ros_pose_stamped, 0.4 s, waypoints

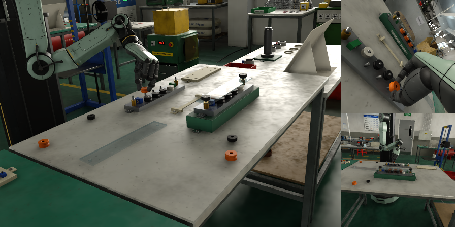R 370 217 60, 9 -32 -94, 99 10 5, 13, tips 18 33 149, 21 76 150, 8 54 75, -13 52 67. Base. Camera 1269 -639 435, -63 69 -37, 76 65 -6
pose: {position: {x: 0.3702, y: 0.2166, z: 0.0601}, orientation: {x: 0.663, y: 0.730, z: -0.090, w: 0.140}}
gripper: {position: 0.0127}
thumb: {thumb_x: 0.0184, thumb_y: 0.0331, thumb_z: 0.1489}
index: {index_x: 0.0207, index_y: 0.0759, index_z: 0.1501}
middle: {middle_x: 0.0080, middle_y: 0.0537, middle_z: 0.0753}
ring: {ring_x: -0.0135, ring_y: 0.0519, ring_z: 0.0670}
base: {forward: 0.0000, left: 0.0000, turn_left: 0.000}

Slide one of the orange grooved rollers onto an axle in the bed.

pose: {position: {x: 0.3719, y: 0.2157, z: 0.0567}, orientation: {x: 0.663, y: 0.730, z: -0.092, w: 0.141}}
gripper: {position: 0.0000}
thumb: {thumb_x: 0.0195, thumb_y: 0.0436, thumb_z: 0.1467}
index: {index_x: 0.0217, index_y: 0.0664, index_z: 0.1480}
middle: {middle_x: 0.0080, middle_y: 0.0538, middle_z: 0.0753}
ring: {ring_x: -0.0135, ring_y: 0.0519, ring_z: 0.0669}
base: {forward: 0.0007, left: 0.0000, turn_left: 0.000}
